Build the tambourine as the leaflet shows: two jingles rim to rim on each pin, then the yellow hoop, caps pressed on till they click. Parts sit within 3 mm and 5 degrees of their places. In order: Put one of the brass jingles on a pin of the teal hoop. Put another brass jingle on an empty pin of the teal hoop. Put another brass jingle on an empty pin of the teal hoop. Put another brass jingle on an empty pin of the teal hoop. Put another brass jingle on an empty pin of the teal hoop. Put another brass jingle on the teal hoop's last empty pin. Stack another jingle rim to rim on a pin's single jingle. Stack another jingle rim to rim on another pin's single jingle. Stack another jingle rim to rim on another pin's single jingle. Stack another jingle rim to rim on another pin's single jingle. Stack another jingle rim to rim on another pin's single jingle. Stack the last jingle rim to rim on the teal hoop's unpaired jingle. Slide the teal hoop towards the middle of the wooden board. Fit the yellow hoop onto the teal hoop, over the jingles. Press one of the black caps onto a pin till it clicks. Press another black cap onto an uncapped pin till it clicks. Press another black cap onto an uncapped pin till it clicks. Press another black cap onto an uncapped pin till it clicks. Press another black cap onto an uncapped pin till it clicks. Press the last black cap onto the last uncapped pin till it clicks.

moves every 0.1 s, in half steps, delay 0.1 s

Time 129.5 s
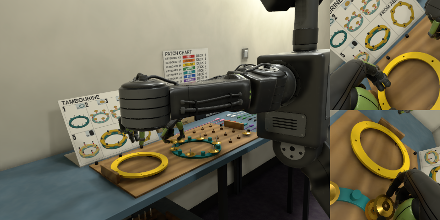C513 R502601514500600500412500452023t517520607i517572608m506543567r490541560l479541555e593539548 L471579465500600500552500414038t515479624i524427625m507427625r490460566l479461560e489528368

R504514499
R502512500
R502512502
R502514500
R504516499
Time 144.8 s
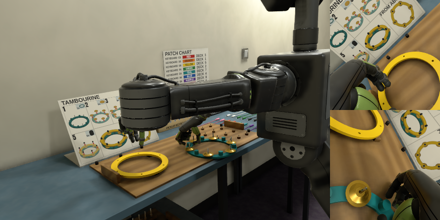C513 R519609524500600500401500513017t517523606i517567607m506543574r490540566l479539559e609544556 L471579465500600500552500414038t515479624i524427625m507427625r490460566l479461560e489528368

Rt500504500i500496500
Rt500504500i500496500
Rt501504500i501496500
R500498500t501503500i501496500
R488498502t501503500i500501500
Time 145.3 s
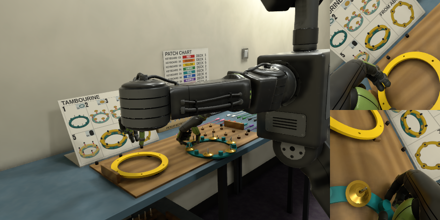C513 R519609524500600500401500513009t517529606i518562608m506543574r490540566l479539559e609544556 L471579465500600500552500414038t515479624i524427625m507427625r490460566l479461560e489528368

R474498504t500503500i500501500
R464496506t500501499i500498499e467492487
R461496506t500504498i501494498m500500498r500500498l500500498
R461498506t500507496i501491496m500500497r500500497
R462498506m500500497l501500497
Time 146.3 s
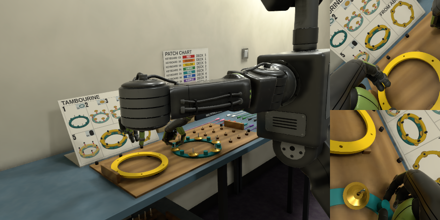C513 R503609526500600500401500513005t518532606i520560607m507544568r491540561l479540555e597543550 L471579465500600500552500414038t515479624i524427625m507427625r490460566l479461560e489528368

Rm500500497r500500497l500501498
Rt500504498i501495498l500500499 L504502497
Rt500501499i501498499m500500501r500500501 L512526488502506500500
Rt500499500i500501500m500500502l500499501 L521554478502514502500
R502496500t500496501i500503500 L525572470502518502500
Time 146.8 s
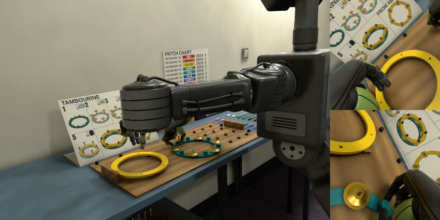C513 R503609526500600500401500513005t518532606i518561608m507544566r491540559l479540553e597543550 L472583463500600501549501413038t515479624i524427625m507427625r490460566l479461560e490528367

Rt500494501i500505500 L525576470502518502500
Rt498485501i498518499m500500504r500500502l500500502 L522568474504516501500
R502496500t497488500i498515500m500500505r499501503 L517554481502512502500
R504482499t498491500m500500506r499500504 L511530490502506502500
R506464501t500497499i499502500r499501503l500500502
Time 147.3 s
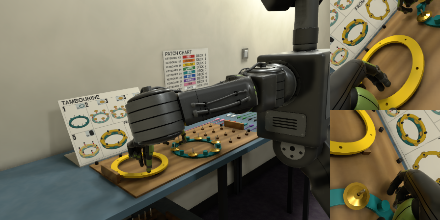C513 R503608526500600500401500513028t516518607i517577608m507543571r490540562l478539555e597543550 L477601457499600503536503407038t515480624i524427625m507427625r490460566l479461560e494532361

R517442503500506500500r500500502 L502498500500500500500
R531426505500514500500r500500502l500500502e523454518
R552418510500518500500m500500501e534448523
R569420511500518500500r500500502l500500502e551452528
R575420512500518500500e554454524
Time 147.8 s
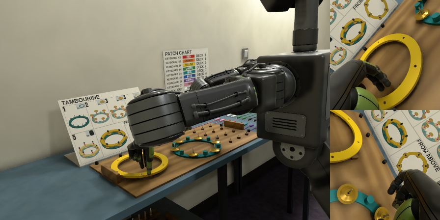C513 R511591528500600500403500523030t516516607i516578608m507543574r490540565l478539558e602534554 L477601457499600503536504407038t515480624i524427625m507427625r490460566l479461560e494533360

R577426514500520498500
R577426512500520498500l501500501
R577424512500518498500 L502496500
R577424514500518498500
R577424514500518498500
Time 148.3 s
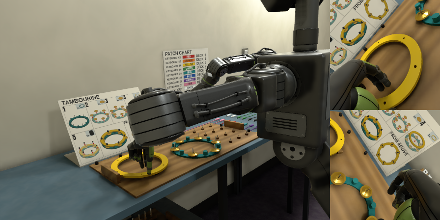C513 R531571531500600500408499539030t516516607i516578608m507543574r490540566l479539559e618523560 L477601457499600503536504407038t515480624i524427625m507427625r490460566l479461560e494533360

R579424513500520498500e561456502
R579424513498520498500e565456500
R577426512498518500500
R577426512500518500500
R579424513500520498500
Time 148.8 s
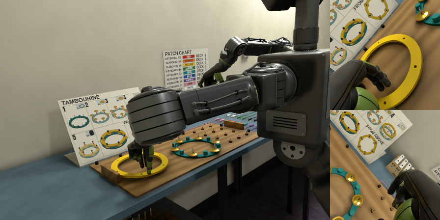C513 R551552534499600500416499555030t516516607i516578608m507543574r490540566l479539559e636513560 L477601457499600503536504407038t515480624i524427625m507427625r490460566l479461560e494532360

R579424513500520498500
R579424513500518498500
R577426512500518498500
R571436511500516498500
R558452509500514498500e542486485
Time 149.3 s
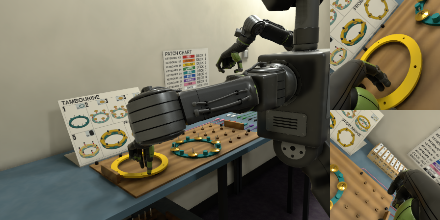C513 R571532538499600500427499569030t516516607i516578608m507543574r490540566l479539559e652507557 L477601457499600503536504407038t515480624i524427625m507427625r490460566l479461560e494532361

R535472504
hold
hold
hold
hold
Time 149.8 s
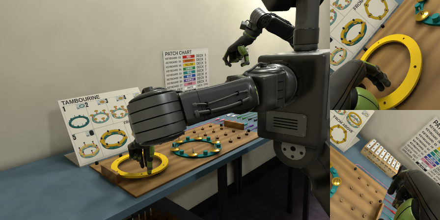C513 R577528538500600500431500572030t516516607i516578608m507543574r490540566l479539559e658505555 L477601457499600503536504407038t515480624i524427625m507427625r490460566l479461560e494533360

L502510500
L502520502
L502524502
L502520500
L502512500
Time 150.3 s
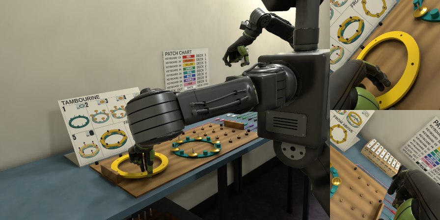C513 R577528539500600500431500572030t516516607i516578608m507543574r490540566l479539559e658505555 L478606457499600503536504407038t515480624i524427625m507427625r490460566l479461560e493533362

hold
R504498499
hold
Lt500496500i500504500m500504500
hold
Lt500496500i500504500m500504500
Lt500497500i500504500m500504500
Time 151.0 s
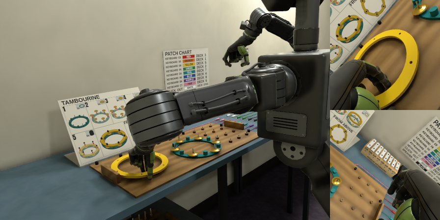C513 R577528539500600500431500572030t516516607i516578608m507543574r490540566l479539559e658505555 L478607457499600503536504407032t515477624i524430625m507430625r490460566l479461560e493533362

Lt500497500i500504500m500504500
Lt500497500i500504500m500504500
Lt500497500i500504500m500504500
Lt500497500i500505500m500504500
Lt500501500i500501500m499500500
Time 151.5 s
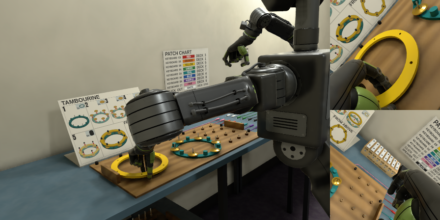C513 R577528539500600500431500572030t516516607i516578608m507543574r490540566l479539559e658505555 L477607457499600503536504407024t515473624i524435625m507435625r490460566l479461560e493533362

Lt500491498i499504499m499503499r500500499l500500498
Lt501481494i499508497m499507497r500500497l501500497
Lt502474491i498511496m500511495
Lt502476492r500500497l501499497
Li498513496m500512495r500500497
Ll501500497
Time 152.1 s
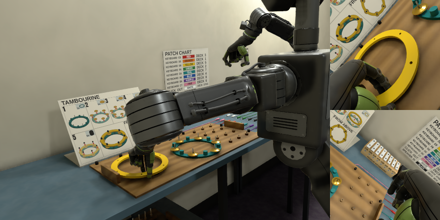C513 R577528539500600500431500572030t516516607i516578608m507543574r490540566l479539559e658505555 L477607457499600503536504407020t515471624i523436625m507437625r490460563l479461556e493533362

L502494500502500502500r500500497l500500498
L502490498507500503500t502476492i499512496r500500497l500500498
L502486498509500503500
L502480498509500503500r500499497l500499498
L502466500509500505500
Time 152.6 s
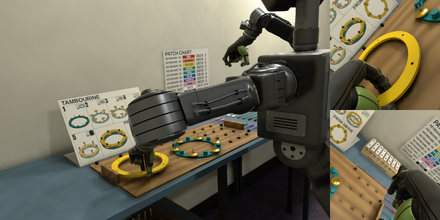C513 R577528539500600500431500572030t516516607i516578608m507543574r490540566l479539559e658505555 L477605457498600507536508407019t515471624i523437625m507436625r490460559l479460553e494533360

L502454500511500504500
L502452498509500503500t503477492r499499499l500499499
L504458497505500503500
L502472500502500502500
Lt504477492r500499499l500499499
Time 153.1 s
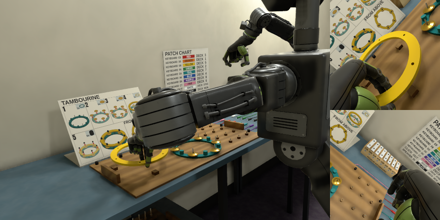C513 R577528538500600500431500572030t516516607i516578608m507543574r490540566l479539559e658505555 L477595457494599514536515408019t515471624i524437625m507436625r490458557l478459552e498532356

hold
hold
L525494518502506502500
L551492536502510502500
L567494550500512502500
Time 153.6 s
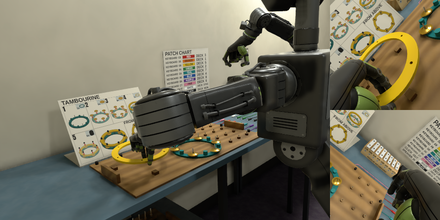C513 R577528538500600500431500572030t516516607i516578608m507543574r490540566l479539559e658505555 L481594459495599514533515407019t516470624i524436625m507436625r490458556l478458551e498532356

L572496555500512502500e462498551
L574496557502514502500e461496559
L574496557502514502500
L576498555500514502500
R502498500 L576496555500514502500
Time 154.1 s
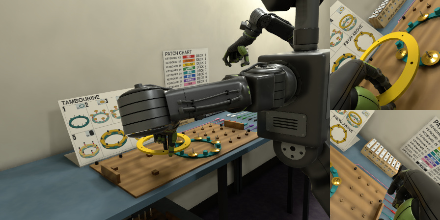C513 R577528539500600500431500572030t516516607i516578608m507543574r490540566l479539559e658505555 L500594474495599515522515404019t516470624i524436625m507436625r490458556l478458551e488532370

L576498555502514500500
L574498555502514500500
L576498555502516502500e479506597
L573498553502514502500
L559510541502512502500
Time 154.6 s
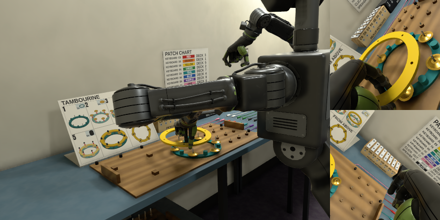C513 R577528539500600500431500572030t516516607i516578608m507543574r490540566l479539559e658505555 L519594489496599515508516402019t516470624i524436625m507436625r490458556l478458551e480534394

L543520529502510502500
L520516513
L507504503502502500500
hold
hold
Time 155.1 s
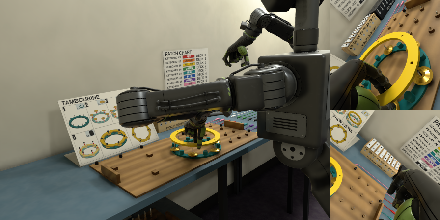C513 R577528539500600500431500572030t516516607i516578608m507543574r490540566l479539559e658505555 L527598495497599516503516401019t516470624i524436625m507436625r490458556l478458551e479538407

hold
hold
L497502494500502498500m498513494r500499500
L495506493500506498500
L497506494
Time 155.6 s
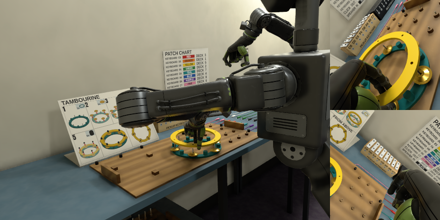C513 R577528539500600500431500572030t516516607i516578608m507543574r490540566l479539559e658505555 L526598494498599515502515401019t516470624i524436625m507436625r490457556l478458551e479538406

L499504496
L502504498
L500506498
L502506498
L502506498
